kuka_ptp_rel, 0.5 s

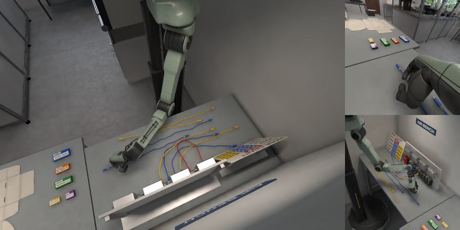R joints 47 20 88 -32 -88 97, 427 -518 936, 34 -23 -91, -76 -64 -12, 5, tips 22 39 128, 24 74 131, 8 52 89, -13 48 79. Torso joints 739. Base. Camera 731 -271 1968, -46 16 -87, 36 93 -1

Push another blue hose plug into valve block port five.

PTP_REL {A1 3.29, A2 10.42, A3 -21.43, A4 -5.97, A5 0.59, A6 17.54}
GRIP(5.0)
